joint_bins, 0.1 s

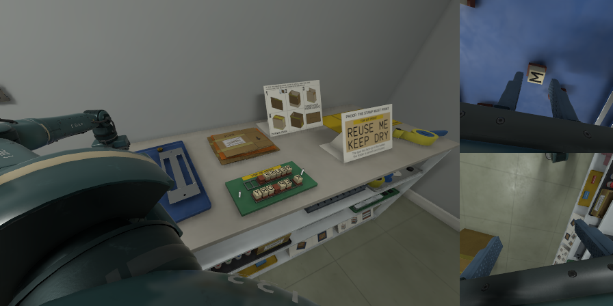R joints -4 110 28 126 -60 96 -137, 306 -329 1148, 0 0 -100, 0 100 0, 110. L joints 84 113 -103 68 -81 74 17, 127 747 921, 0 0 -100, 90 -44 0, 40. Torso joints 428. Base. Head 44 38. Camera 91 60 1368, 57 55 -61, 70 -72 0

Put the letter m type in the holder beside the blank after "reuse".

128 128 128 128 128 128 128 255 128 127 125 127 129 125 128 92 128 128 128 128 128 128
